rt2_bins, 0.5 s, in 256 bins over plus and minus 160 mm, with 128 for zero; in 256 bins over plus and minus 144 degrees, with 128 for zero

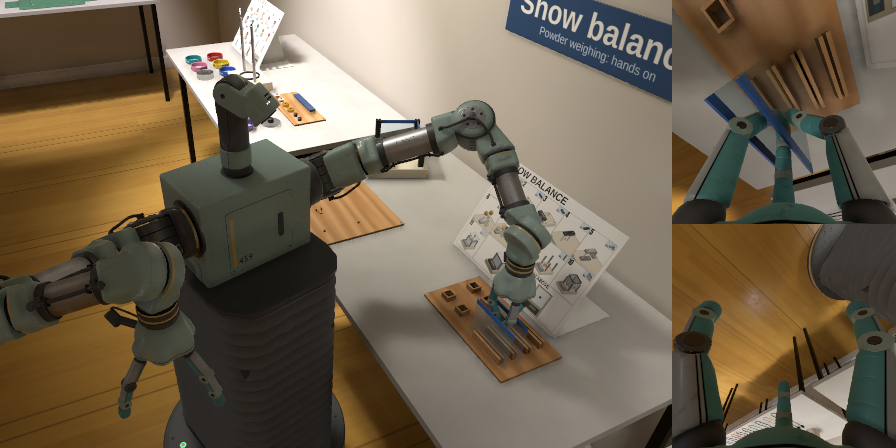R 339 -329 273, 0 0 -100, 0 100 0, 142, tips 0 -82 147, 71 41 147, -71 41 147. L 493 400 86, 0 0 -100, 25 97 0, 0, tips 0 10 146, 6 -4 146, -6 -4 146. Base. Camera 971 -539 1029, -62 54 -58, 64 77 2

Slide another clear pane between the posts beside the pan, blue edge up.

0 128 128 128 128 128 128 0 128 128 128 128 128 128 128 128 128 128 128 146 128 128 128 255 128 128 128 128 128 128 128 128 128 128 128 128
